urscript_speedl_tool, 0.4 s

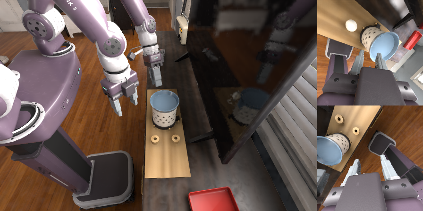R -113 380 342, 0 100 0, -68 0 -74, 56. L -13 431 527, 17 91 -38, 38 -41 -83, 34. Base. Camera 1540, -1 74 67, 100 1 0

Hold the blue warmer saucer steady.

speedl(in_tool([0.003, -0.005, 0.031, 0.00, 0.00, 0.47]), a=5) # right
rq_move(117) # right
speedl(in_tool([0.001, 0.000, 0.001, 0.00, 0.00, 0.00]), a=5) # left
rq_move(163) # left
set_base([0.000, 0.000, 0.000])
